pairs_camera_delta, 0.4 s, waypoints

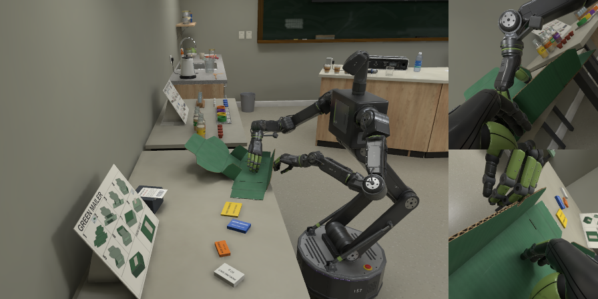R 163 90 1876, -21 92 33, 2 34 -94, 96, tips 15 -12 123, 25 98 126, 4 106 125, -12 107 122, -27 103 103. L 291 105 1797, -40 68 61, 69 66 -29, 12, tips 15 -33 125, 21 -60 125, 4 -61 125, -13 -62 122, -28 -63 109. Base. Camera 1610, -1 -93 -38

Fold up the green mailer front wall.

R: position x=+2 y=+4 z=+1 rotation rx=+0.8 ry=-0.2 rz=-0.2 thumb thumb_x=+1 thumb_y=+0 thumb_z=+0 index index_x=-4 index_y=+0 index_z=+0 middle middle_x=+0 middle_y=+2 middle_z=+0 ring ring_x=+0 ring_y=+0 ring_z=+0 little little_x=-1 little_y=+1 little_z=+0 | L: position x=+30 y=+4 z=-63 rotation rx=+0.2 ry=+0.3 rz=+0.0 grip=-1 thumb thumb_x=+0 thumb_y=+0 thumb_z=+0 index index_x=+0 index_y=+0 index_z=+0 middle middle_x=+0 middle_y=+0 middle_z=+0 ring ring_x=-1 ring_y=+0 ring_z=+0 little little_x=-1 little_y=-1 little_z=+0 | base forward=+0 left=+0 turn_left=+0.0
